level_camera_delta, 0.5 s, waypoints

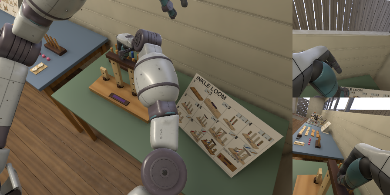R -138 549 659, -29 94 18, -41 -30 86, 0, tips 19 51 153, 26 63 155, 9 56 79. L 85 235 496, 50 80 -33, -56 1 -83, 30, tips 22 -23 153, 22 -92 154, 9 -55 93. Base. Camera 1637, -2 81 59, 100 3 0

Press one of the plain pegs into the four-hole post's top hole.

R500512500500500500500t505527489i505473487m500500500 L500500500500500500501t500500500i500500500m500500500 B500500500
